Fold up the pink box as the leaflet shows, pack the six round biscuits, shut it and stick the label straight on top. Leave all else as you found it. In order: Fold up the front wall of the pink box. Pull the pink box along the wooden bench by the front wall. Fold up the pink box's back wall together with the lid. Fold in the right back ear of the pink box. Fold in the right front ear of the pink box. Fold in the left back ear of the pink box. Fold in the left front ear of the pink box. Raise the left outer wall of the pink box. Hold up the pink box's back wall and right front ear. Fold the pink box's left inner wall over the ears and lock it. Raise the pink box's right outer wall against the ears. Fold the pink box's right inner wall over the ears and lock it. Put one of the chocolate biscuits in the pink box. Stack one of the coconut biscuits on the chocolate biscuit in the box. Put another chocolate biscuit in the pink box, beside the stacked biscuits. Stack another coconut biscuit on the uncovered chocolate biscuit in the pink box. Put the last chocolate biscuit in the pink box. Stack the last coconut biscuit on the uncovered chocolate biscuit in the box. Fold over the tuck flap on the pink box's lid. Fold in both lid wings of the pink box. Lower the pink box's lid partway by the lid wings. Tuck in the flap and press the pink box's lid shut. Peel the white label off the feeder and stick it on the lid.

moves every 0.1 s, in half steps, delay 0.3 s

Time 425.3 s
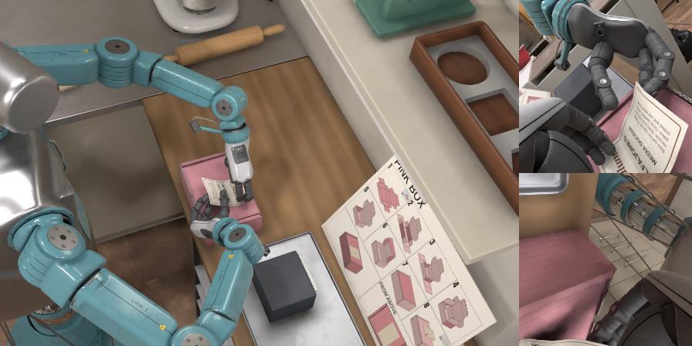C555 R490826459501524597415551488022t513510625i522544623m505549625e486783351 L507831472501600500463500593038t515480624i521427626m504427625e435778521

Lm500497502
R496500495 Lt499500501
R494500496 Li500500501
hold
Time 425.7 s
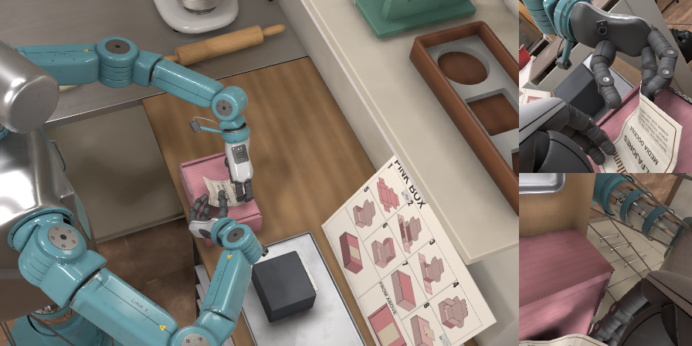C555 R490826459501524597415551488022t513510625i522545624m505549625e486783351 L507831472501600500463500593038t515479624i522427625m504427625e435778521

R497498497
Lm499497501
hold
hold
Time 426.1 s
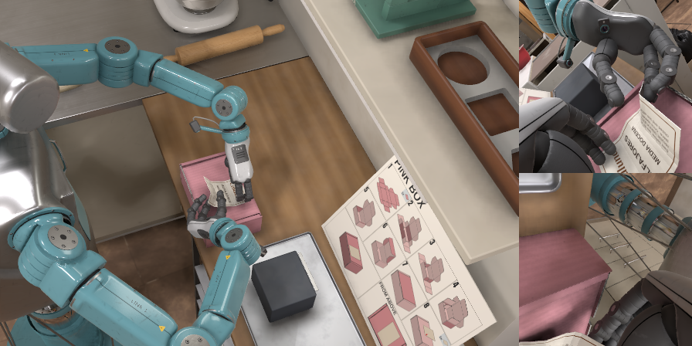C555 R489826458500524597415551487022t513510625i522545624m505549625e486783351 L507831472501600500463500593037t515479625i522427626m504427626e435778521

Rt500499500
Lt500501499
R500502500
R497502499
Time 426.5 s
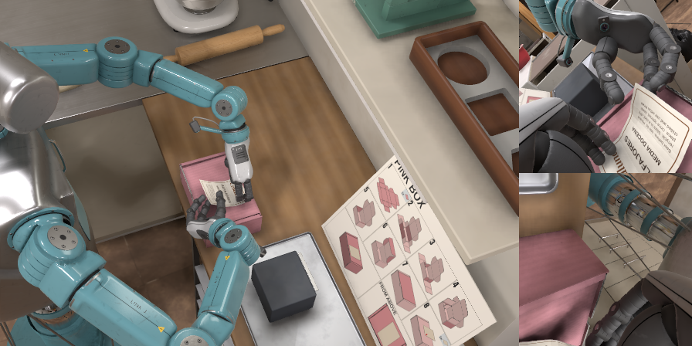C555 R489826458501524597415551488022t513510625i522544623m505549625e486783350 L507831472501600500463500593037t515479625i522427626m504427625e435778521

R494502496 Lm500496501
R492502497 Li499499499
R492500497 Lt501499500
R491500495
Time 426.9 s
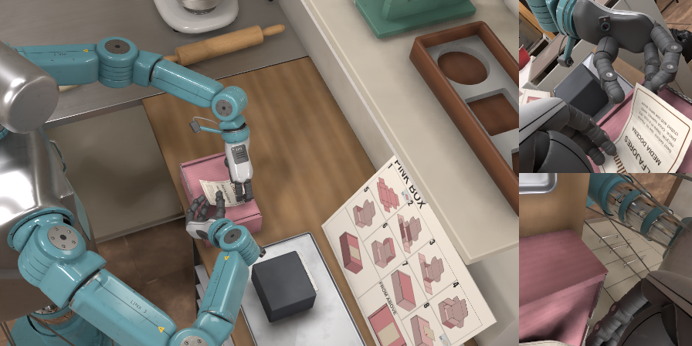C555 R488826458500524597415551488022t513509625i522544623m505549625e485783350 L507831472501600500463500593038t514480624i522427626m504427625e435778521

R490498493
R490496491 Lt501497500i500501500m500500501
R489494490 Lt501493499i500504500m500502500
R488494488 Lt501489498i500507499m500504499
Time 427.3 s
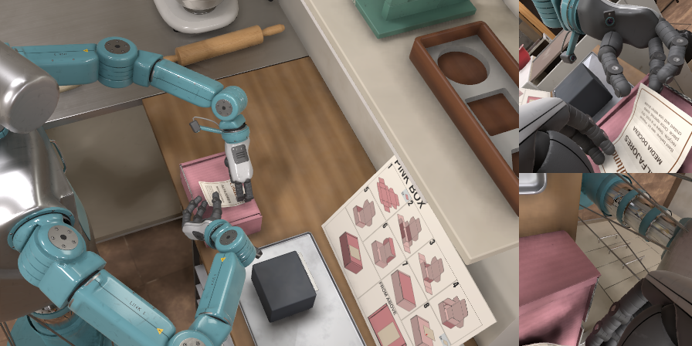C555 R486825457501524597415551488023t513509625i522544623m505549625e485782348 L507831472501600500463500593038t515480624i521427625m504427625e435778521

R491494489
L499508503t500496500i500503500m500502500
Lt500502501i500499501m500500501
Lt499510502i501493502m500497502
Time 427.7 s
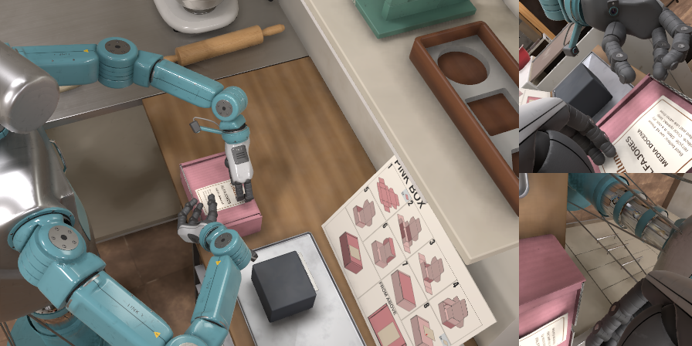C555 R483824454501524597415551488023t513509625i522544623m505549625e483781346 L507831472501600500464500593024t516470622i521433624m504429624e435778521

Lt499511502i501492502
R502498499499500498500t502520499i500510502m500512500 Lt499511501i501492501m500497501
R506486489497498493500t502515500i501524503m500519501 L499502503t500508501i500493500m500497501
R510472478492496486500t502506500i500528502m500523501 L498496501t500507501i500494500m500497501
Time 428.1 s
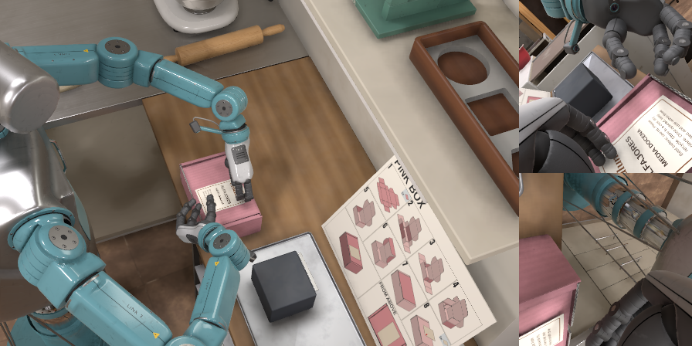C555 R483824454500524597415551488023t513509625i522544623m505549625e483781346 L507831472501600500463500593032t515476624i521430625m504428625e435778521

R513464470490494483500t501491500i499524501m500520500 L495490498t500503500m500497501
R516464467490494483500t500484499i499523499m500519499 L491486495t500498500i500502500m500499501
R517466464492496482500t500482499i499521499m500518499 L482486493t500496500i500504500m500501500
R519470463493496484500t500481500i500521500m500520500 L474490490t500496500m500502499e491490528
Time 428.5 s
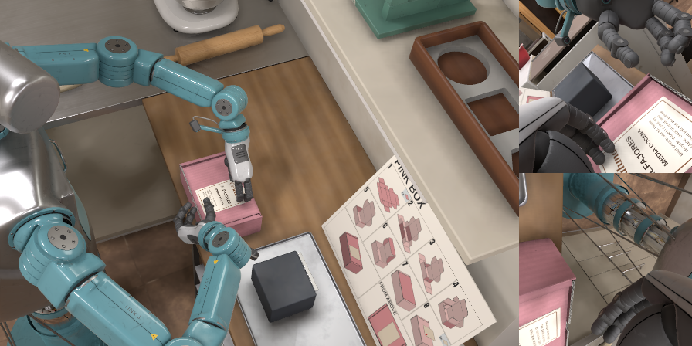C555 R485819450500529596420558483037t515519625i522571626m504572626e482776343 L506830472500600500463500593045t515484625i521423626m504426626e435777522

R522474462492496486500t501484500i500516500m500520500 L468496488
R525476463492496486500t500484498i500514499m500518499 L467504489498500501500
R524478461492496486500i500510498 L474510490
R524478461494496487500 L482514495
